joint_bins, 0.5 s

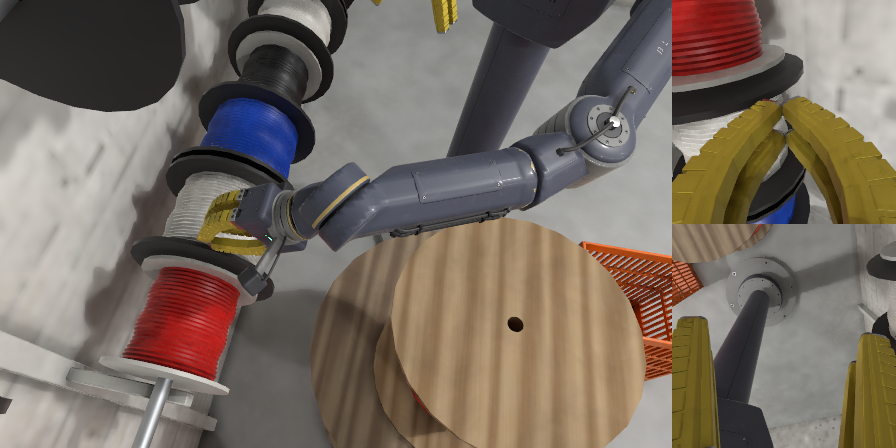R joints 94 27 -65 135 -117 134 -125, 351 -101 1187, 0 0 -100, 12 -99 0, 110. L joints 85 9 -74 43 -90 56 -142, 891 -43 1146, 43 -71 -56, 29 -48 83, 0. Camera 989 298 1719, -35 -33 -88, -68 73 0

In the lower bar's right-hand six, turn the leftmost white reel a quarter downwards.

128 128 128 128 128 128 128 255 126 126 129 125 128 127 125 1
